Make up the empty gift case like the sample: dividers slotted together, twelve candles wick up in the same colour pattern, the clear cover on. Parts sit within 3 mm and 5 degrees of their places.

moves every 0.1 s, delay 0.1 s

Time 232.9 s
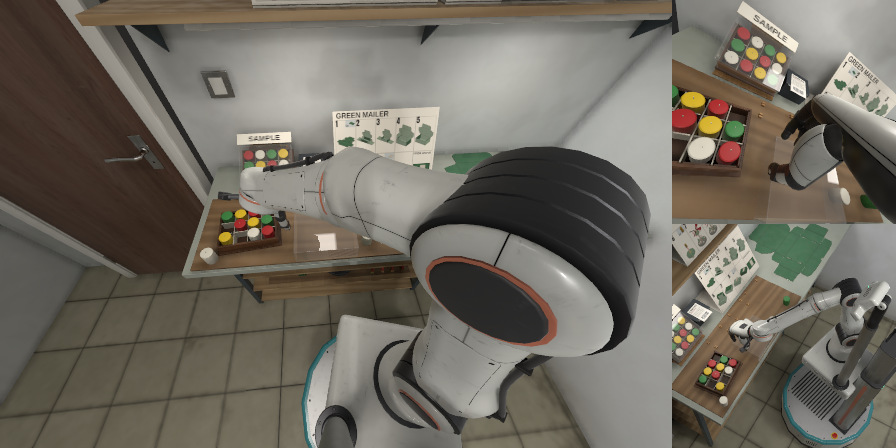C554 R471641366497600500515500599034t522528676i522604678m509562605r486556591l470556584e536528268

R549499494500484500500r500501502
R544499495500486499500
R538500496500488499500
R532499496500491500500
R527499496500492500500
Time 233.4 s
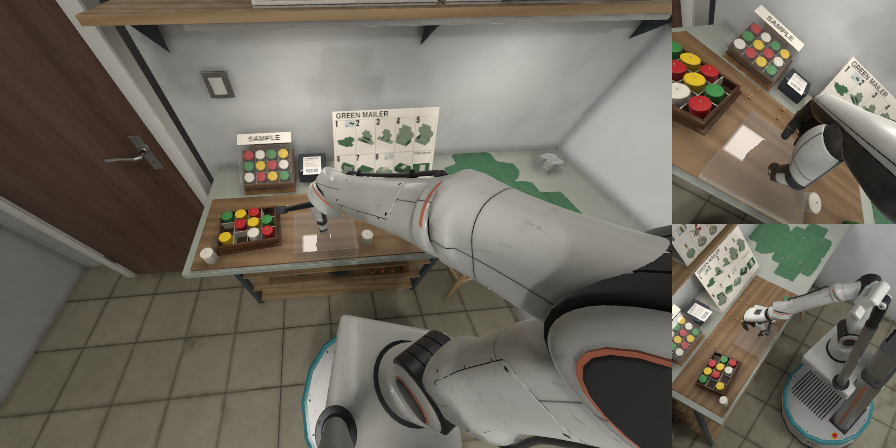C554 R495641362497600499486500599034t522528676i522604678m509562605r486557594l470555585e550526253

R526499496500492499500
R526500497499492499500
R525499497499492499500
R525499496500492500500
R524498496500492500500
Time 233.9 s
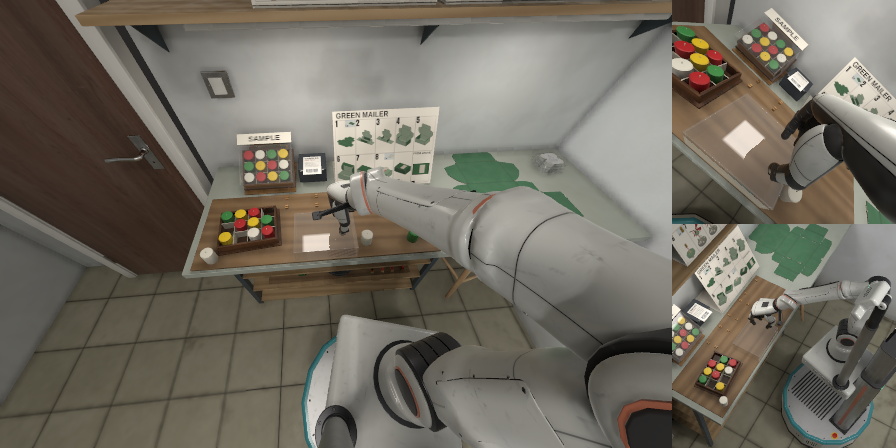C554 R509641360498600498471501596034t522528676i522604678m509562605r486557594l470555585e551527246

R524499496500492499500
R525501496500492499500
R528503496500491500500
R530503497500490500500
R527506497500491499500
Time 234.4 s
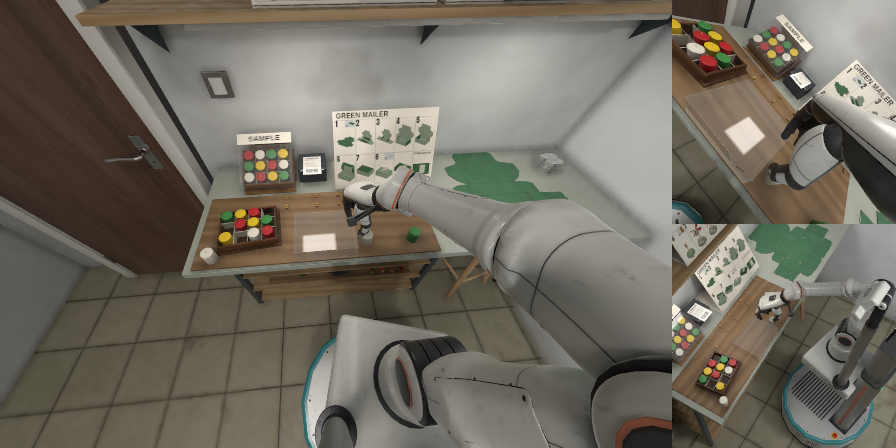C554 R523641358498600499457500590034t522528676i522604678m509562605r486557594l470555585e550527242

R521511498499493499500
R515513498499495499500
R508509500
R503504500500499500500
hold
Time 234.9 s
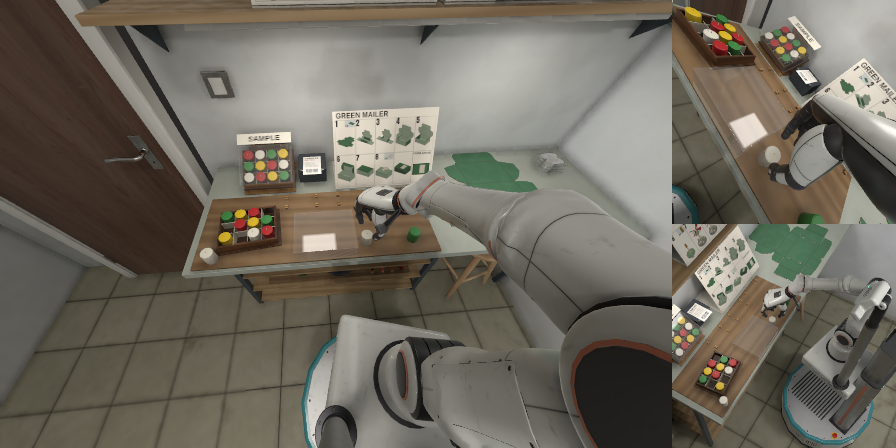C554 R532646357498600498447500585034t522528676i522604678m509562605r486557594l470555585e548526247

R501500499
hold
hold
R500510500500500499500
R500520501
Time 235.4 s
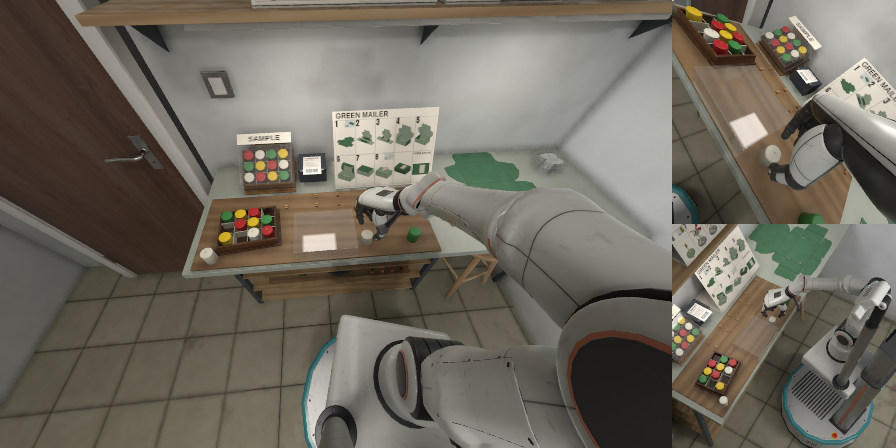C554 R533646357498600498446500584034t522528676i522604678m509562605r486557594l470555585e548526247

R499522501
R500517500
R500509499
hold
hold
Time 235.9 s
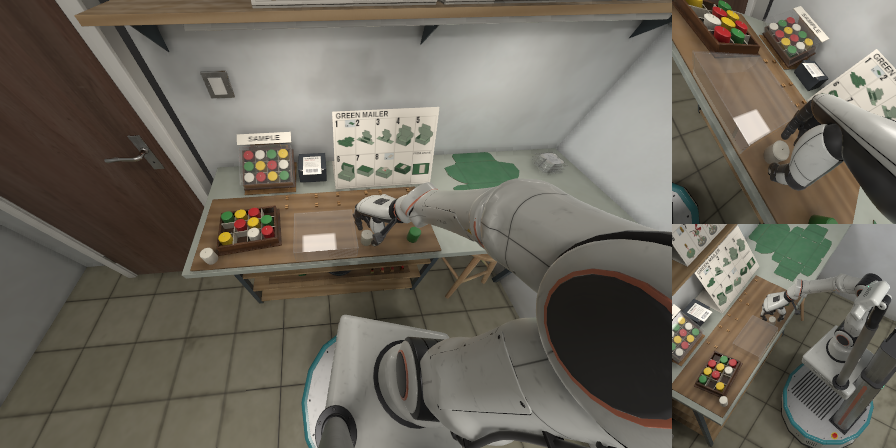C554 R532655358499600498446501584034t522528676i522604678m509562605r486557594l470555585e548526255

Rt500502500i500498500
Rt500508500i500493500
Rt500511500i500489500
Rt500510500i500489500
Rt500500501i500498500
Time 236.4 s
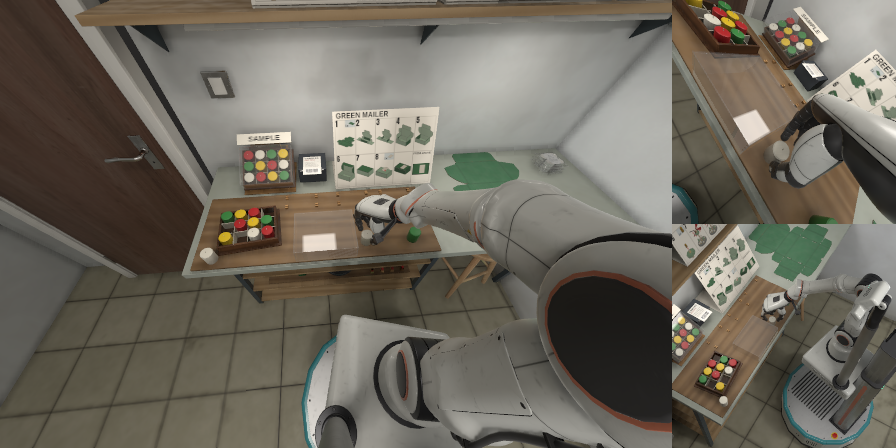C554 R532655358499600498446501584024t522535676i522598678m509562605r486557594l470555585e548526254

Rt500500499i500499499m500500499r500500499l500500499
Rt501505498i501494498m500500496r500500496l501500496
Rt501510497i501490497m500499495
Ri501491498m500500495r500500496l501501496
Rt500510499i501490498m500500495r500500496l501501496
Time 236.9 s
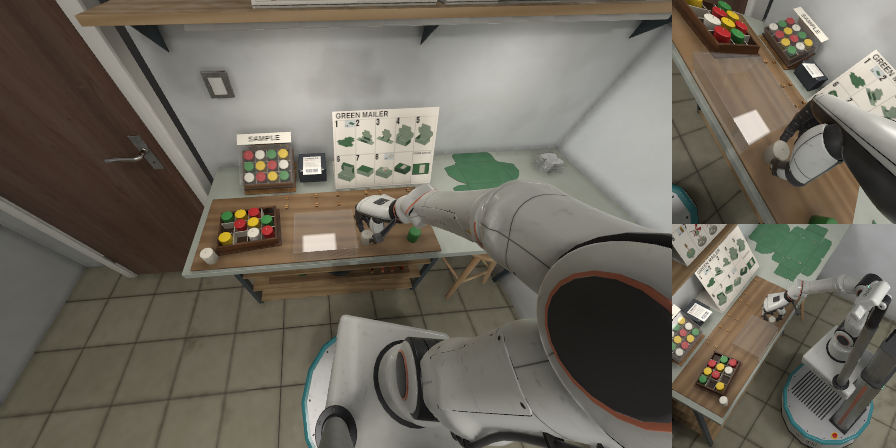C554 R532655358499600498446501584019t522538676i522594677m509562602r486557591l470556582e548526254

Rm500500496r500500496
Rm500500496r500501496l501501497
Rt501511498i501489498m500500496r500501496l500501497
hold
Rm500500496r499501496l500501497
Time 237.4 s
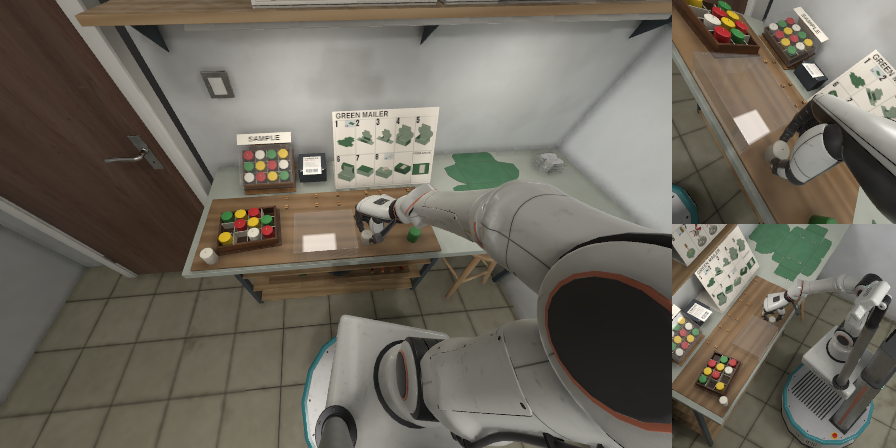C554 R532655358499600498446501584019t522538676i522594678m509562595r486557585l470557577e548526254

R500500500
Rm500501497r499501497l500501497
Rm500502498r500502498l500501498
hold
hold
R500487500m500501499r499502499
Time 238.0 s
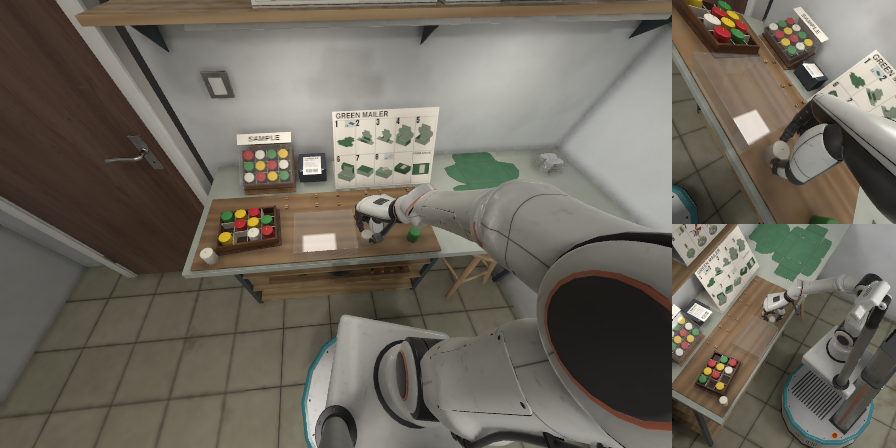C554 R532655358499600498446501584019t522538676i522594678m509563590r486559580l469559572e548526254

R499474500
R497461501
R492455502500499500500
R481456505499497500500
R470462508499496500500
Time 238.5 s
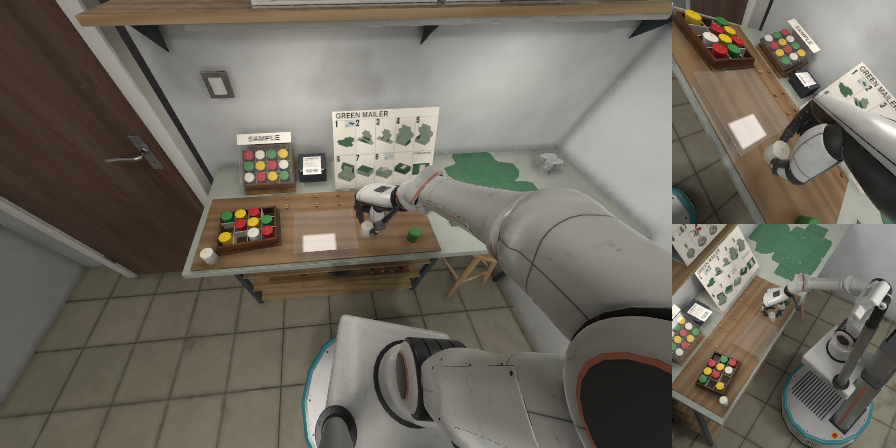C554 R530641358499600499446500584020t522538676i522594678m509564589r485561579l469559572e548527244

R458476512499495500500
R449488514500493500500
R446497515500493501500
R447500516500494501500
R449500515500494502500
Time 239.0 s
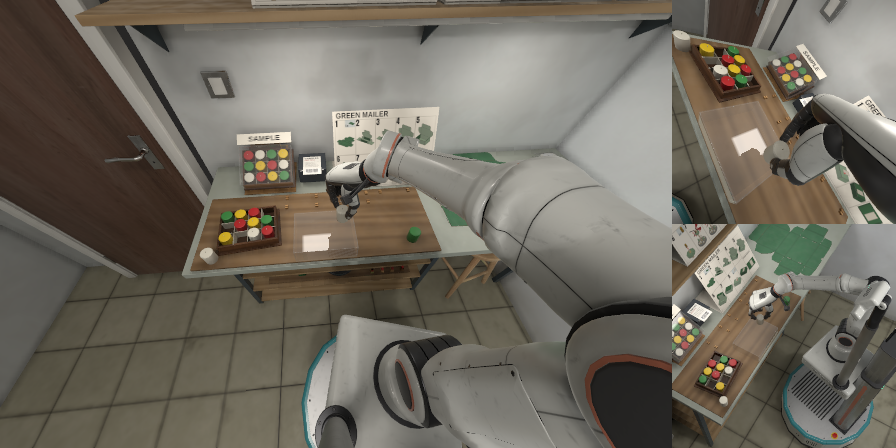C554 R508629365501600498438502578020t522538676i522594678m509564589r485561579l469559572e550526250

R449499514501493502500
R449498514501493502500
R449499514501494502500
R449500514501494502500
R449501515501493502500
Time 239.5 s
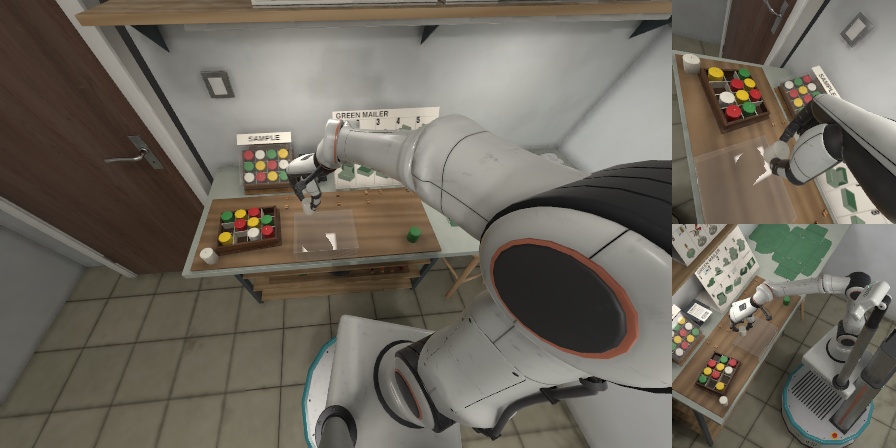C554 R480630373501600497429503570020t522538676i522594678m509564589r485561579l469559572e544527267

R450500515501493502500
R450499514501494502500
R449503513501494502500
R452512513501494502500
R464522509501496502500
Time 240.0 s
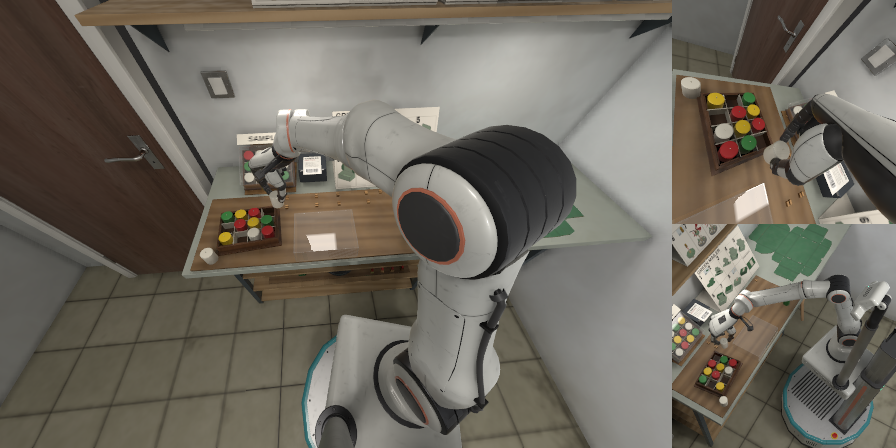C554 R453631382502600497421503561020t522538676i522594678m509564589r485561579l469559572e531533283

R479528504501498502500
R492524501
R499518499
R502509499
R502503499
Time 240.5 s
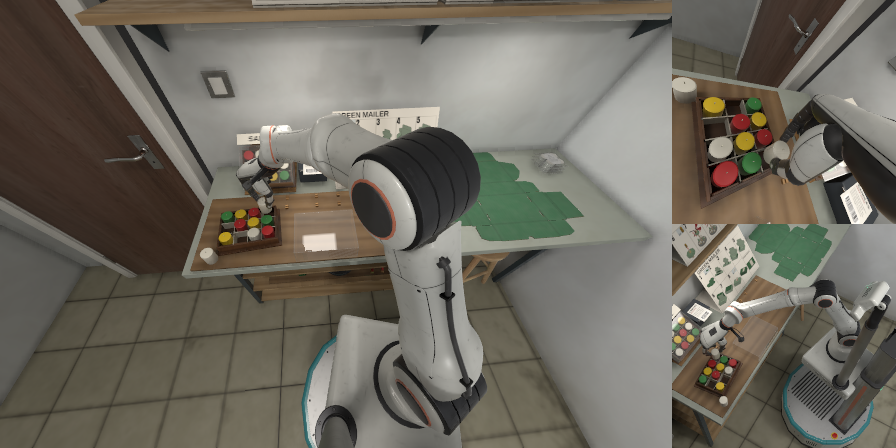C554 R442643384501600497418502557020t522538676i522594678m509564589r485561579l469559572e524538292

hold
hold
hold
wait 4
R502502499
R503506499
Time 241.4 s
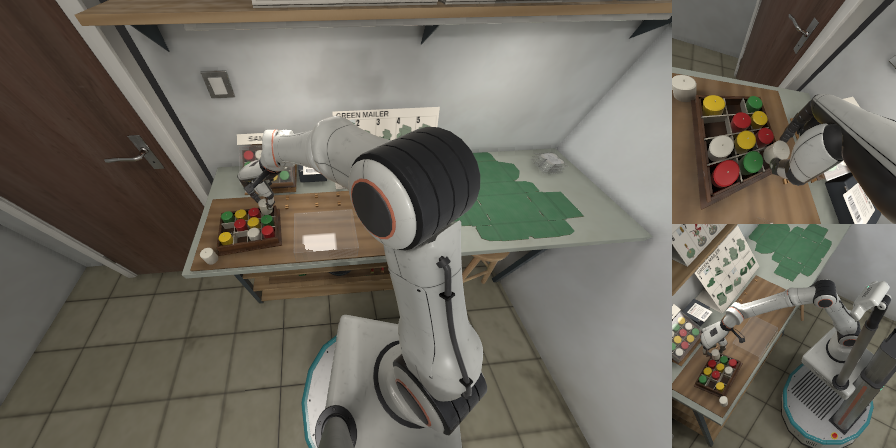C554 R442644384500600498418501558020t522538676i522594678m509564589r485561579l469559572e524538292

R503512499
R502515499
R501514499
R501511499
R501506499
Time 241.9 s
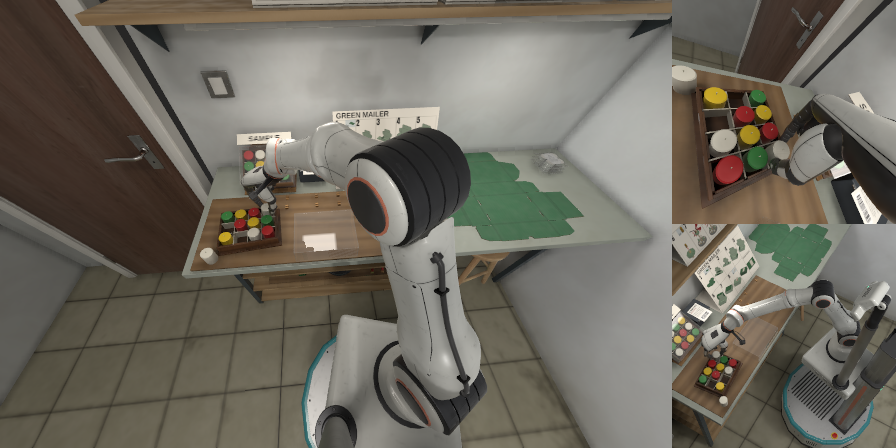C554 R443651384500600498418502558020t522538676i522594678m509564589r485561579l469559572e523539294

hold
hold
hold
R500500498
R500502498t500508498i501492498
Rt500503499i500497499
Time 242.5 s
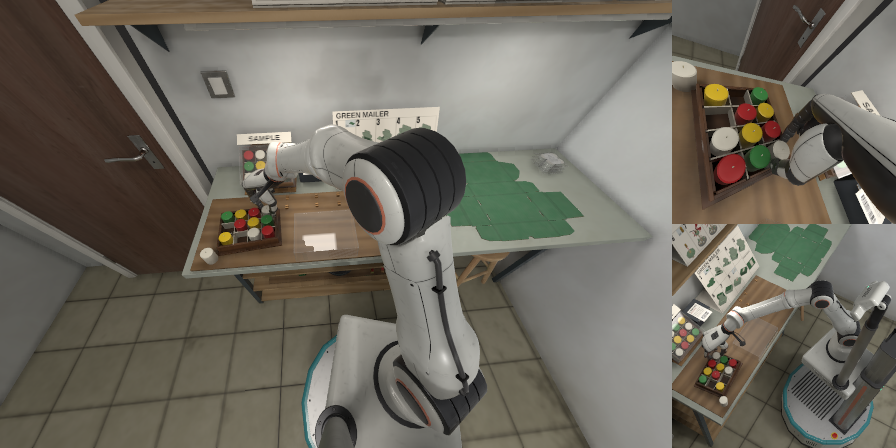C554 R443653384500600498418501558020t522538676i522594678m509564589r485561579l469559572e523540294

Rt500499500i500501500
Rt500499500i500502500
Rt500499500i500502500
Rt500498500i500503500
Rt500497500i500504500
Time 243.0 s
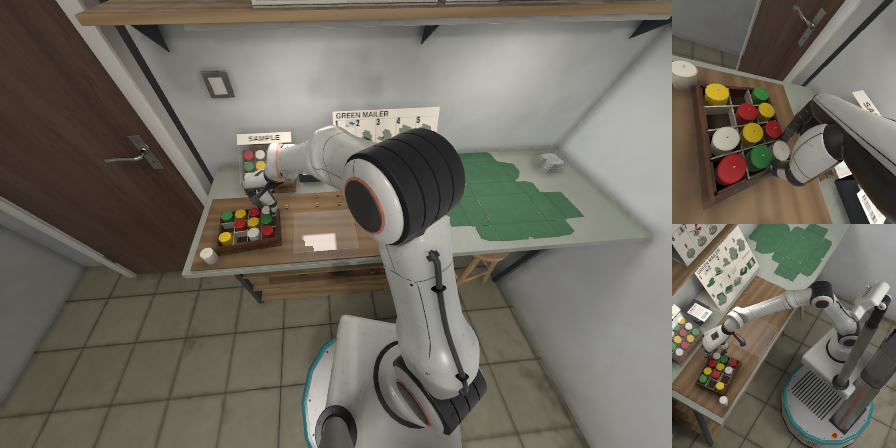C554 R442653384500600498418501558023t521536676i522595678m509564589r485561579l469559572e523540295

Rt500496500i500504500
hold
Ri500501500
Rt501498500
hold
Ri500500501
R501498499t500502500i500499500m499497516r501496514l501496512
R500489499t500507499i500495499m499497513r500497511l501497510
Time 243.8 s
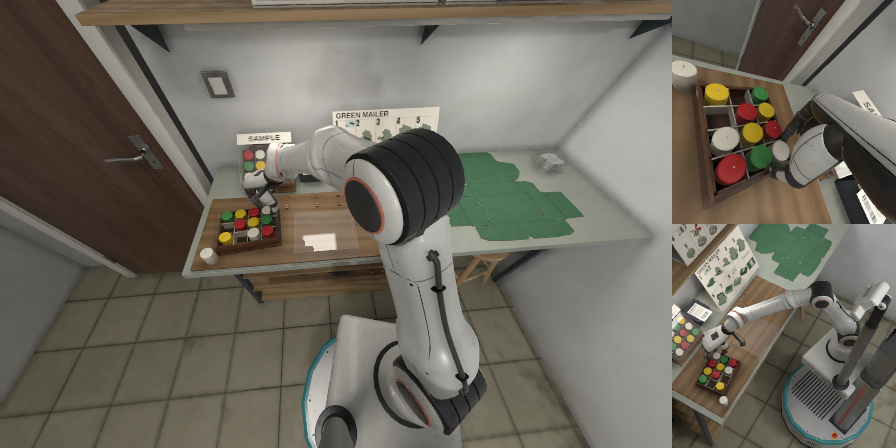C554 R442653384500600498418501558029t522532676i522599678m509564589r485561579l469559572e523540295

R500480497500499500500t499501500i499501500m500500509r500498506l501498505
R502477486500497500500m500500503r500500503l500500503
R505482476500496500500m500500503r500500503
R505492473500496500500m500500503r500500503
R504501478500496501500m500501503r500500502l501500502
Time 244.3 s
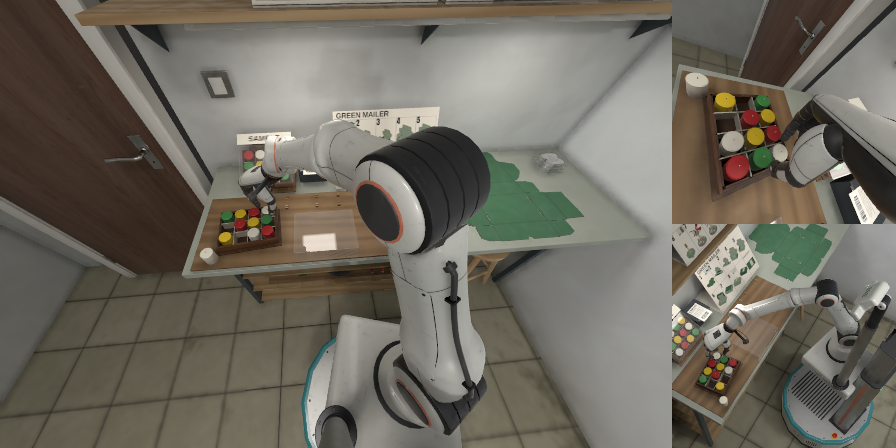C554 R443645379500600498416501555026t521533676i521600678m509561603r486557592l469556583e526536289

R503504485
R503502493499499500500
hold
hold
hold
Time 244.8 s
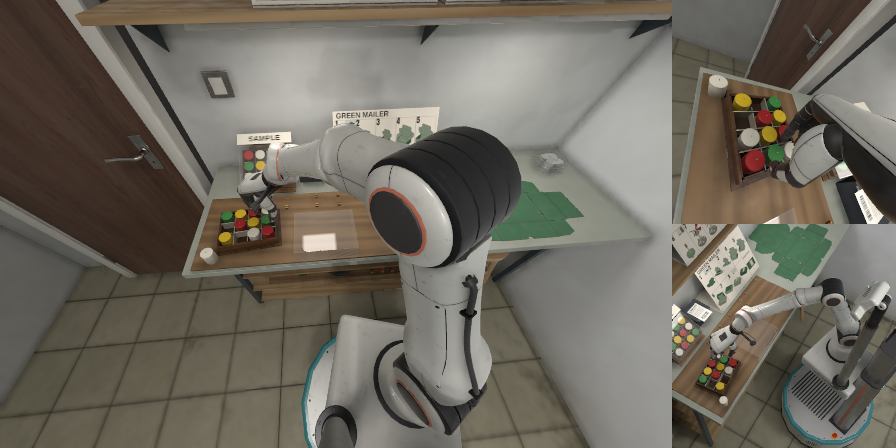C554 R444646372500600498414501551027t521533676i521601678m509562605r486557593l470555585e528534286

hold
R501506500
R502513501
R502516501
R502513500
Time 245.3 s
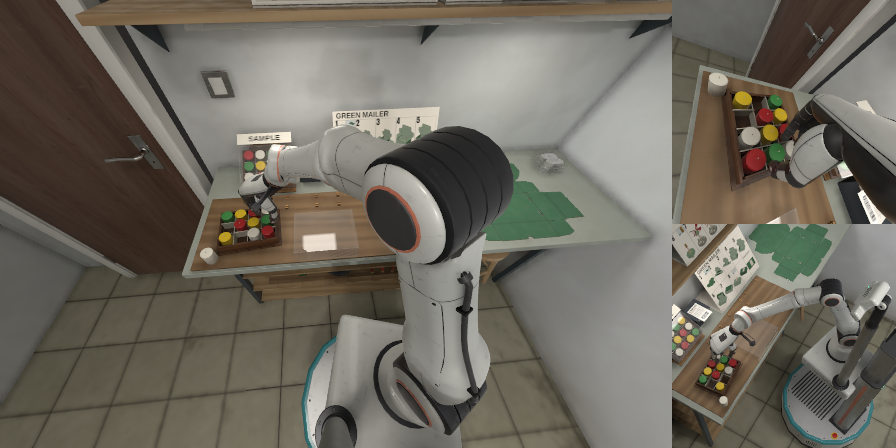C554 R444649373500600498414501551027t521533676i521601678m509562605r486557593l470555585e527535287

R502507499
hold
hold
Rt500502501i500497500
Rt500507501i500494500
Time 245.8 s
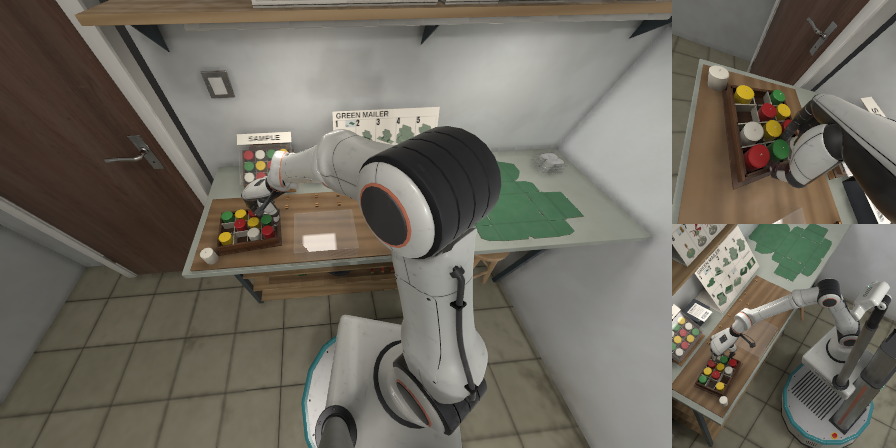C554 R445653373500600498414501552027t521533676i521600678m509562605r486557593l470555585e526536288

Rt500510500
Rt500506500i500494500
Rt500502499i500497499
Rt501505498i501492498m500500498r500500499l500500499
Rt501510497i502488497m500499495r500500496l501500496
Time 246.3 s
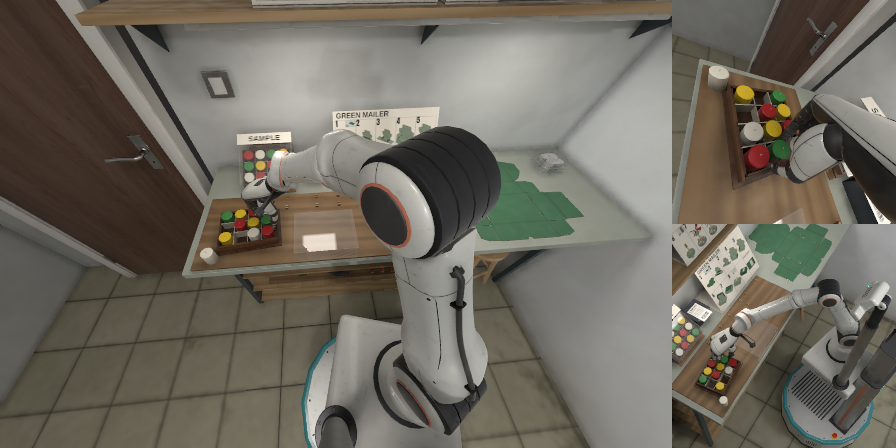C554 R445653373500600498414501552020t521538677i521596678m509562605r486557593l470555585e526536288

Rt502514497i502487497
Rt501513497m500500495r500500496l501501496
Rm500500495r500500496l501501496
Rr500500496
Rm500500496r500501496l500501497
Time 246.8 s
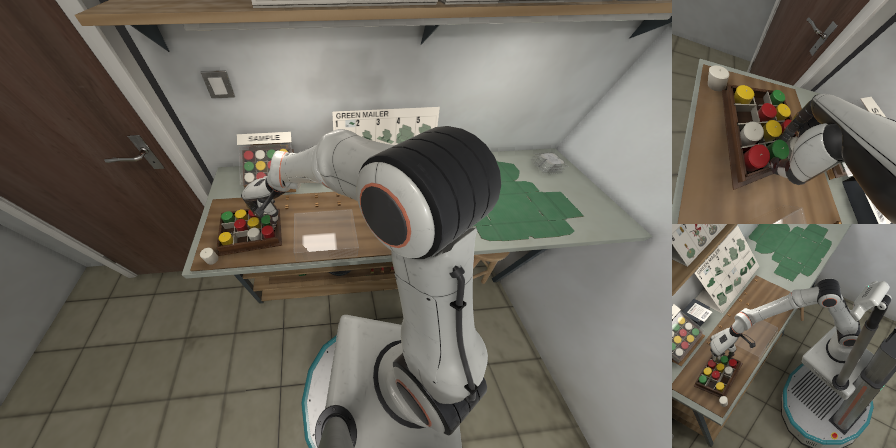C554 R445653373500600498414501552018t521539676i522595678m509562598r486557587l470556579e526536288

Rm500500496r500501496l500501497
hold
Rm500500496r499501496l500501497
R501498499
R502498499m500501497r499501497l500501498
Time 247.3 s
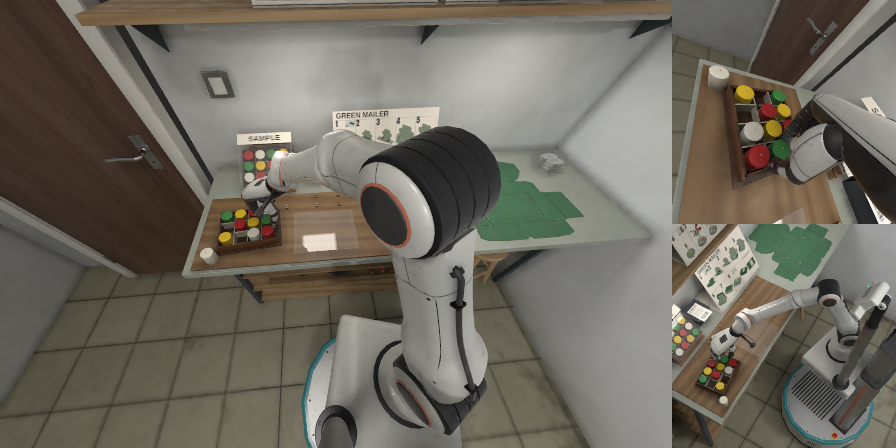C554 R445653373500600498414501552018t521539676i522595678m509562592r486558582l470558574e526536288

R502499499t501509498i501490498r500501499
Rt500503499i500497499m500500501r500500501l500500501
Rt500499500i500501500
Rt500499500i500501500
Rt500498500i500502500
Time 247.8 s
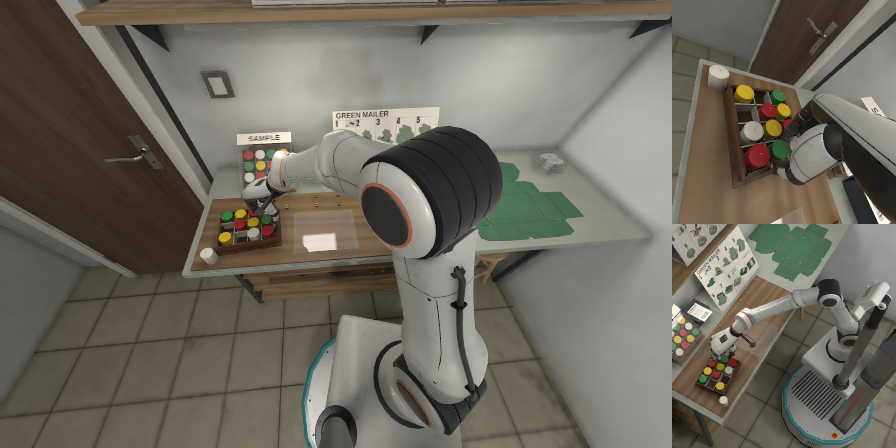C554 R445653373500600498414501552020t521538676i522597678m509562591r486558582l469559574e526536288

Rt500498500i500502500
Rt500497500i500503500
Rt500497500i500502500m500499503r500499502l501499502
Rm500499508r500499506l501497504
Rm500500509r500499505l500499503
Rt501499500m499501509l500499502
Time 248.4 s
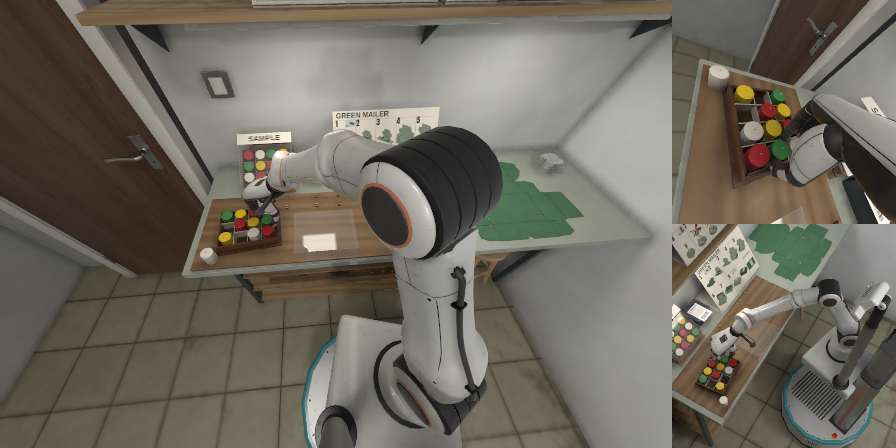C554 R445653373500600498414501552025t521534676i521600678m509561595r486557584l469557576e526536288

Rm500500503r500500503l501500502
Rm500500503l501500502
Rm500501503r500500503l501500502
Rm500501503r500500503l500500502
R501498499r500500503l500500502
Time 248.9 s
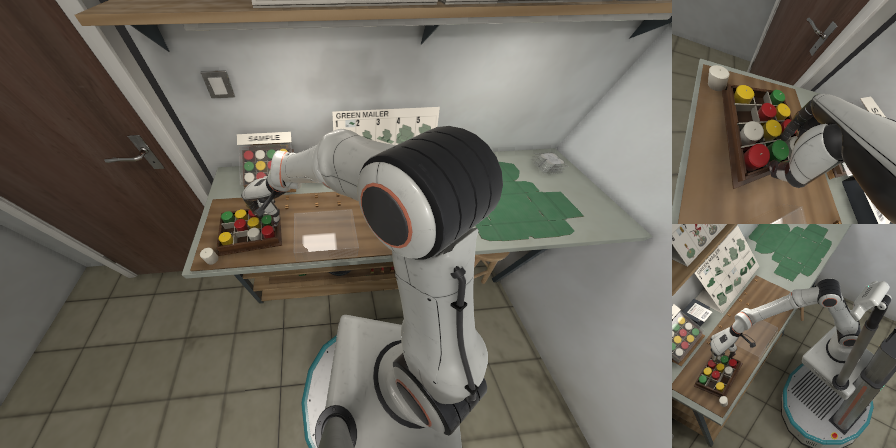C554 R445653373500600498414501552026t522533676i522600678m509561604r486557590l469556580e526536288

R501489499r500500503l500500502
R499481498l501500502
R489479491l501500502
R476483482500501500500t500496500i500503500r500500501
R466490475500502500500t500495500i500504500l500499501
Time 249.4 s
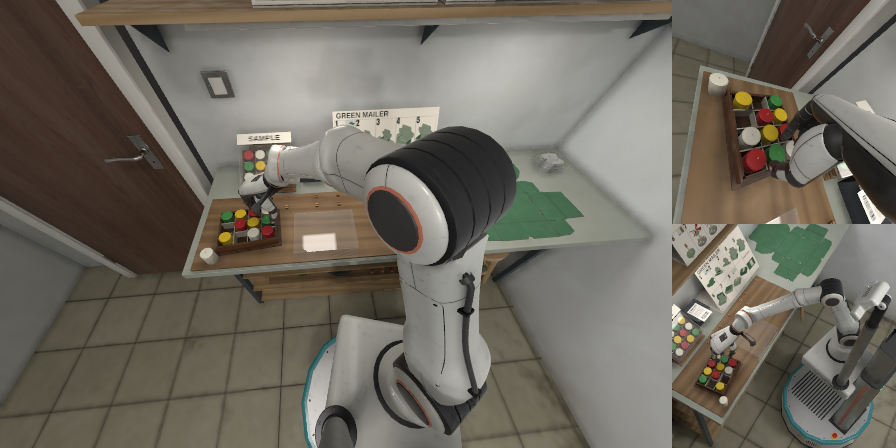C554 R443647371499600498414501552027t522533676i522600678m509562605r486557593l470556583e527534285

R462496471500502500500
R461499469
R462498469500501500500
R462498469500502501500
R461499470500502501500
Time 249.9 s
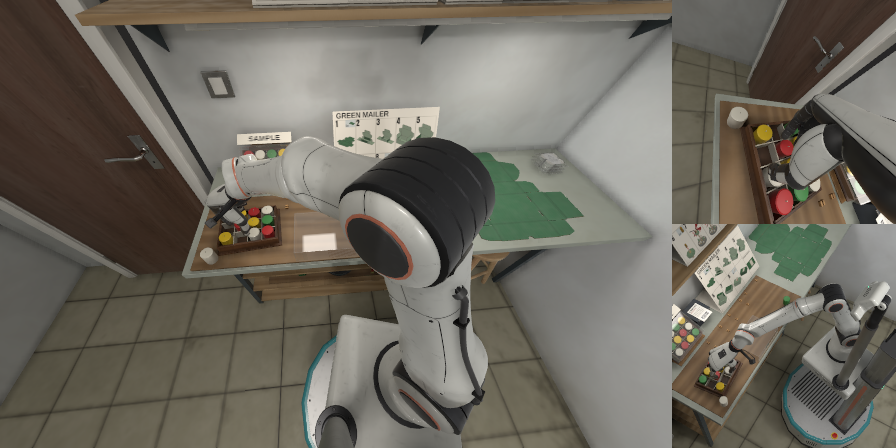C554 R423644357500600497416502554033t521529676i522604678m509562605r486557594l469555584e521535281

R463500472500502501500
R466500473
R474502478500501501500
R481503485
R490503492
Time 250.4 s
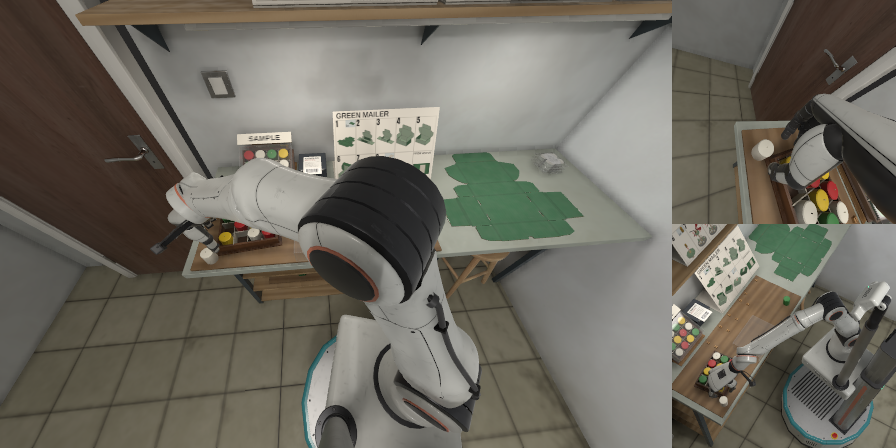C554 R404645343500600498418501557034t521529676i522604678m509562605r486557594l469555584e513537279

R496501496
hold
hold
hold
hold
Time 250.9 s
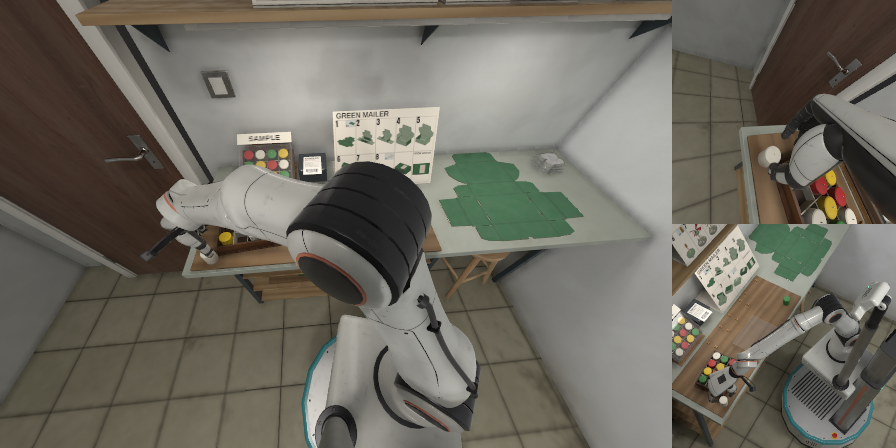C554 R401646340499600498418501557034t521529676i522604678m509562605r486557594l469555584e511538278

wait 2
R502500501
hold
R501499500
hold
R501501499
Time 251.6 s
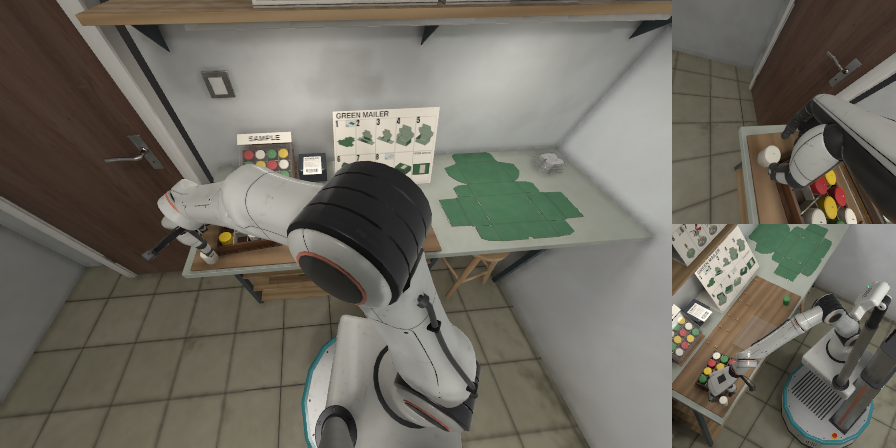C554 R401646341499600497418501557034t521529676i522604678m509562605r486557594l469555584e511538279

R502509499501501500500
R502518498
R501520498
R501515500
R501508500
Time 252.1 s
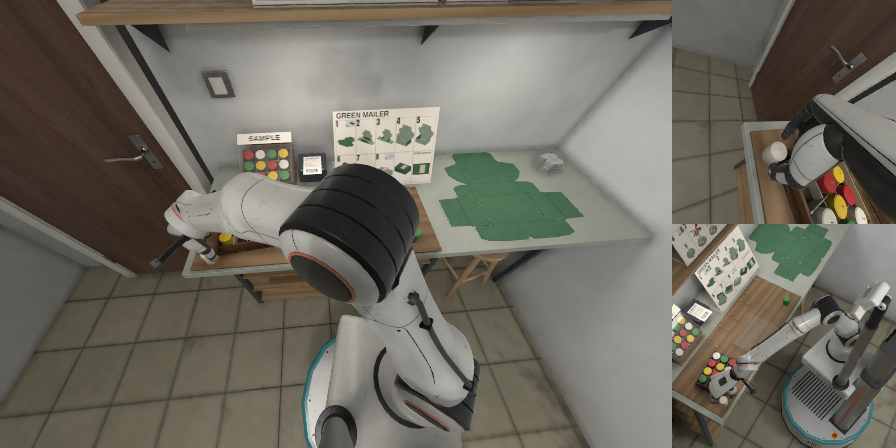C554 R401653340499600498418501558034t521529676i522604678m509562605r486557594l469555584e509540279

hold
hold
Rt500504500i500497500
Rt500509500i500491500
Rt500512500i500488500
Rt500511500i500489500
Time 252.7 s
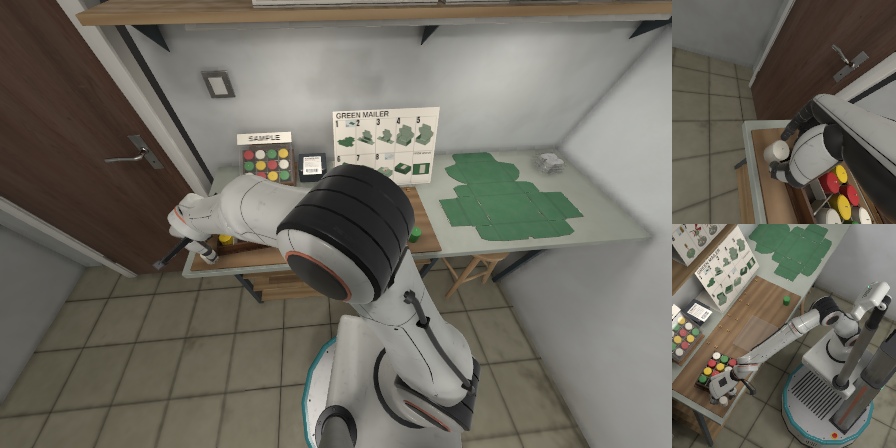C554 R401655340499600498418500558025t522534676i522599678m509562605r486557594l469555584e508540280

Rt500502500i500497499r500500499
Rt501505499i501494498m500500496r500500496l501501497
Rt501510497i502489496m500499495l501501496
Ri501490497r500500496
Rt501513497i501488497m500500495r500500496l501501496
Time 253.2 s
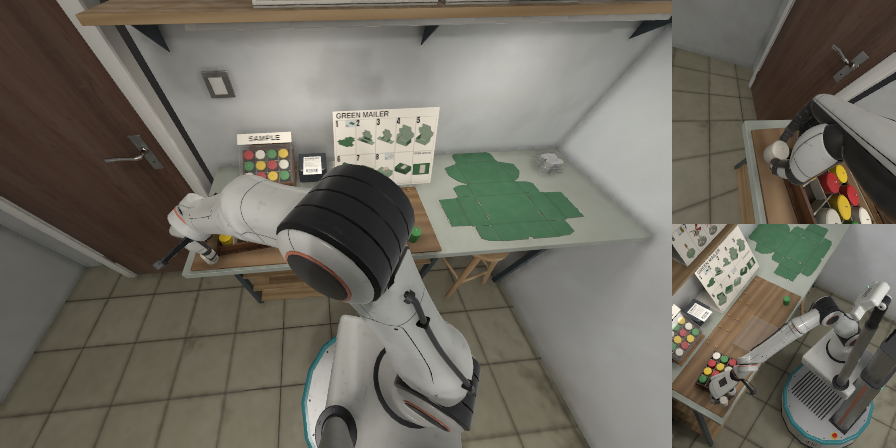C554 R401655340499600498418500558019t522538676i522594678m509562601r486557590l470556581e508540280

Rm500500495r500500496
Rr500501496l501501497
Rm500500496r500501496l500501497
Rm500500496r500501496l500501497
R501497500
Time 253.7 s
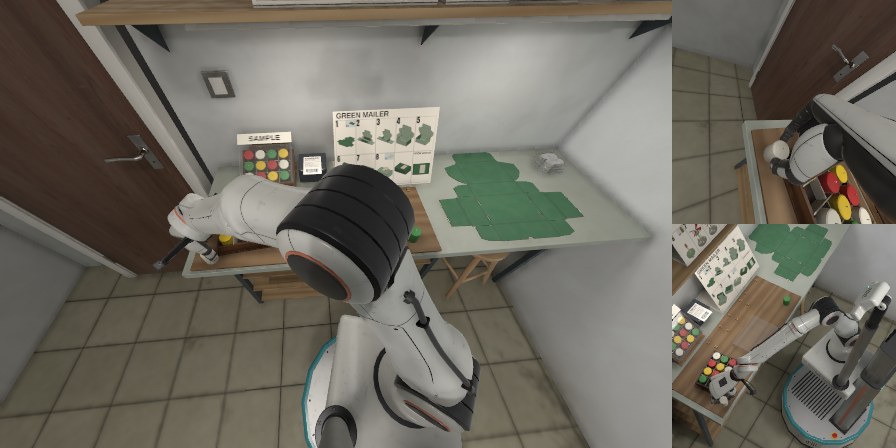C554 R401655340499600498418500558019t522538676i522594677m510562595r486558585l470558576e508540280

R501489500m500501496r499501497l500501497
R502478501
R503467506
R505462513m500502498r500502498l500501499
R509468525
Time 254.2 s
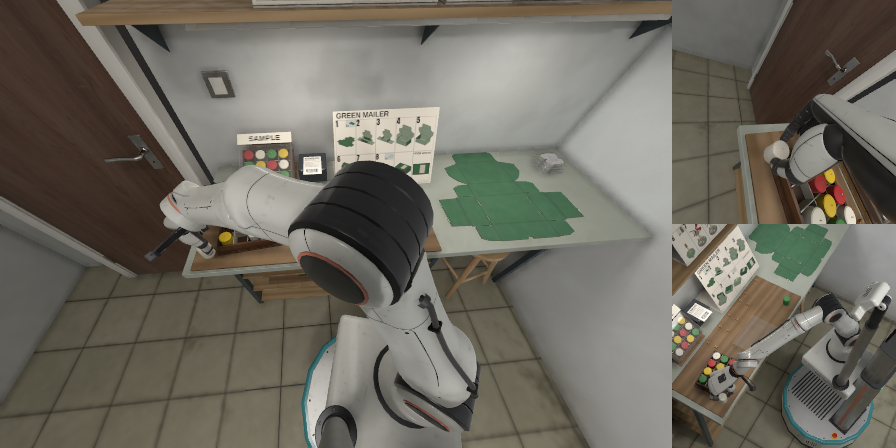C554 R402645342499600499418500558019t522538676i522594677m510563590r486558581l469559573e511538278

R513478535
R516490542
R515499543
R513507535
R510511524
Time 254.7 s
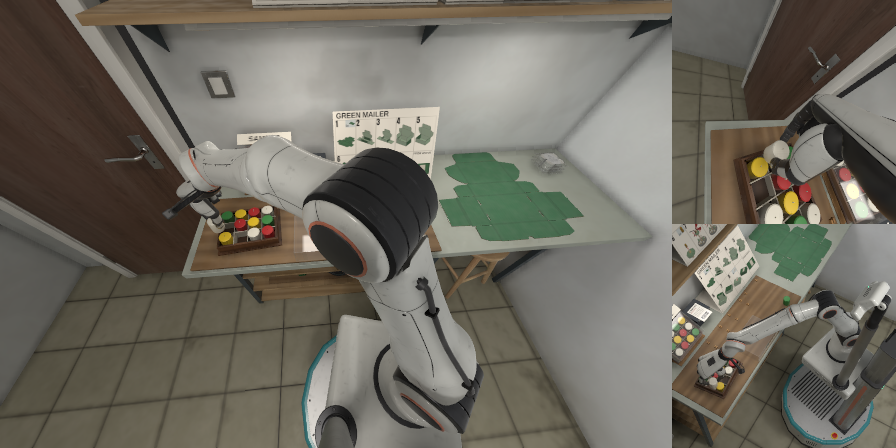C554 R408638362499600498418501558020t522538676i522594677m510564589r486560580l469560572e513539284

R506512512501500500500
R503511503
R501507499
hold
hold
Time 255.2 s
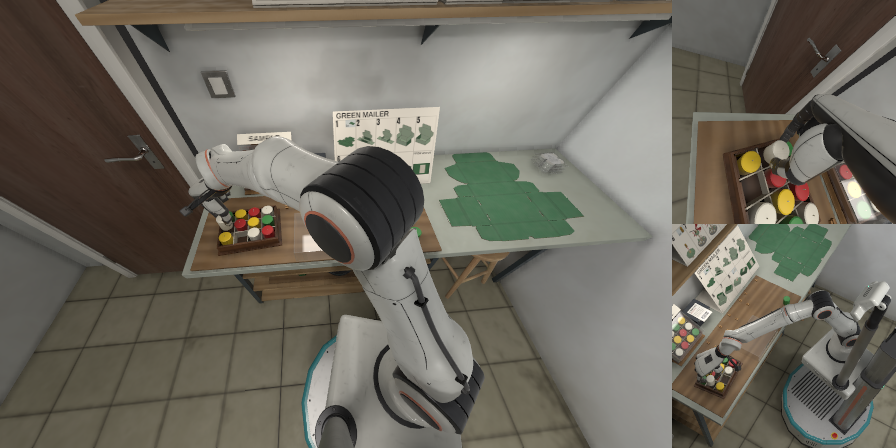C554 R410643367500600498418501557020t522538676i522594677m510564589r486560580l469560572e512541288

R501499499
Rt500512497r499501499
hold
R501499499
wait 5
R501499498
hold
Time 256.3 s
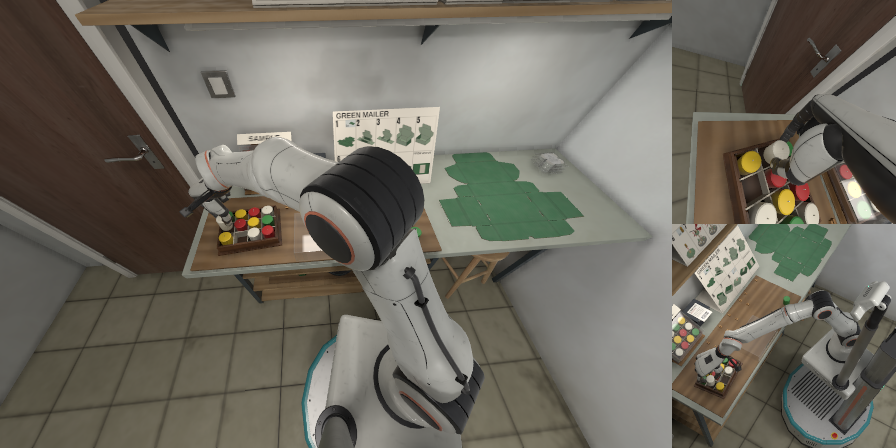C554 R410644367500600498418501557020t521539676i522595677m510564589r485561579l469560572e512541288

hold
hold
R500502498
R499506497499500499500
R500512497
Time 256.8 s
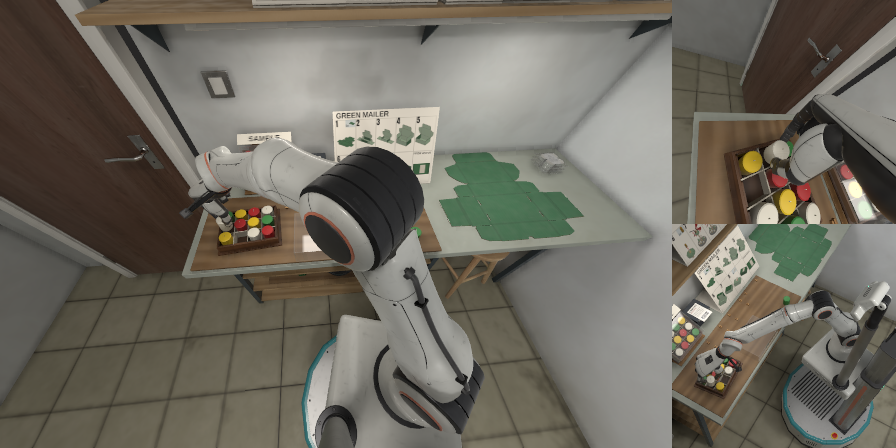C554 R410644366500600498418501557020t521539676i522595677m510564589r485561579l469560572e512541288

R501515498
R501514499
R501511499
R501507499
R501502499
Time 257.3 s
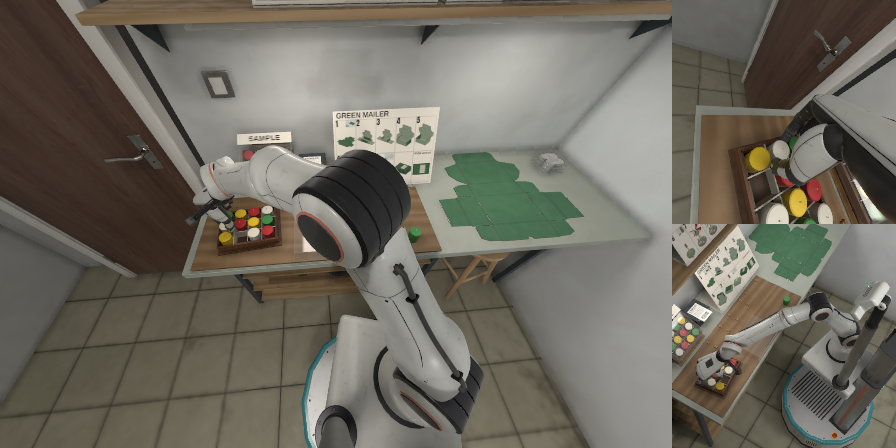C554 R410652366501600497418502557020t521539676i522595677m510564589r485561579l469560572e510543290

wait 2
R501499500
R501500501
hold
R501500500t500509498i501491498
Rt500503500i500497500
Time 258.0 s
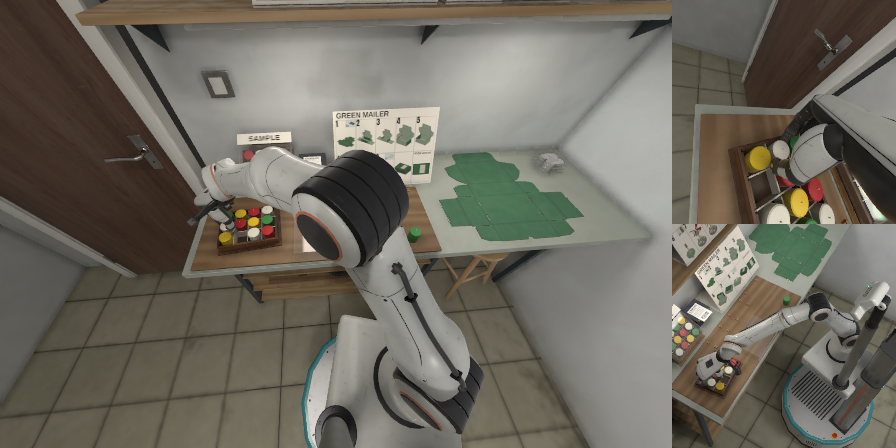C554 R410653366501600497418502557020t521539676i521595678m510564589r485561579l469560572e509544290

Rt500499500i500501500
Rt500499500i500501500
Rt500498500i500502500
Rt500498500i500502500
Rt500498500i500503500
hold
Ri500503500
Ri500503500
Ri500503500
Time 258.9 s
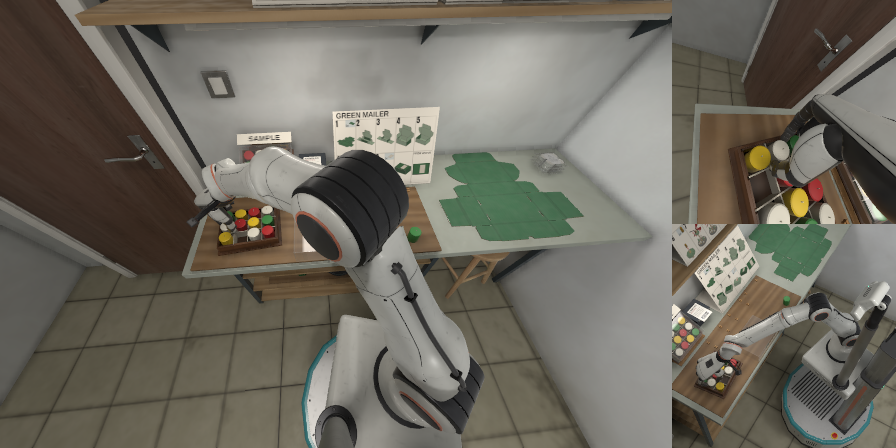C554 R410653366501600498418502558025t521535676i521597677m510564589r485561579l469560572e509544290

hold
Ri500503501
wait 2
R501489499
R503478499
R516470499t500499500i500499500m500498505r500498503l500499502
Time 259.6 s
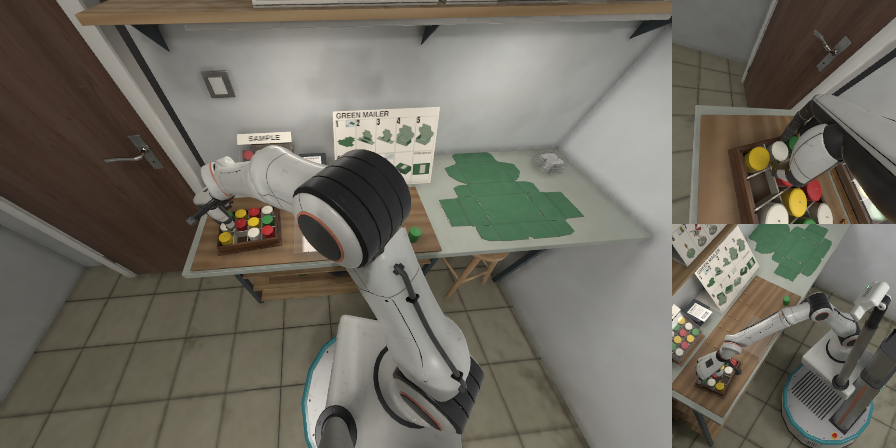C554 R410650366500600498418502557027t521535676i521600678m510564589r485561579l469560572e510543290

R532472499t500496500i500501500m500499508r500497509l501497507
R544481500t500494500i500504500m499499508r500499507l501498505
R551493500m499500509r500499504l501498507
R555500499m499500508r500500503l500500504
R556500497m500500503l500500502
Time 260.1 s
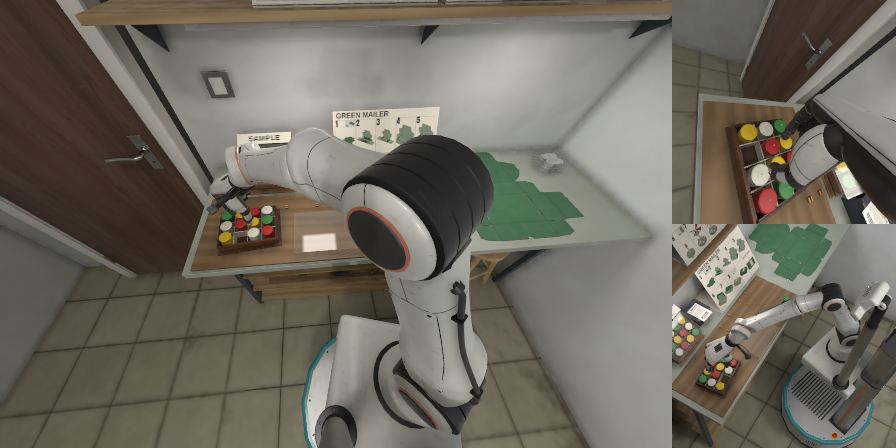C554 R430641366500600498418501558033t521529676i521604678m509563600r486558587l469557580e522535283

R555500497m500500503r500500503l500500502
R557500497m500500502r500500503
R559500498r500500503
R558500499m500500502r500500503l501499501
R558501500l501499501
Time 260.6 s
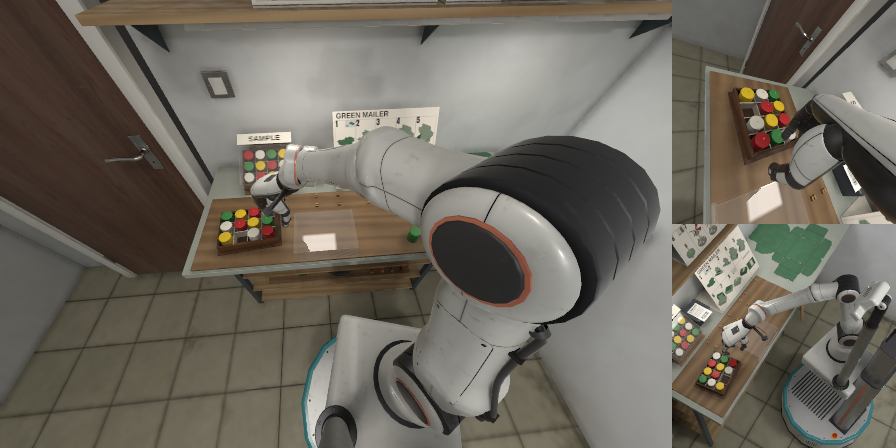C554 R460640364499600499418500558034t521529676i521605678m509562604r486558592l469557583e537529274

R556501500l501499501
R555500499m500500501l501499501
R554499497499500499500r500500501
R554500497
R556500498
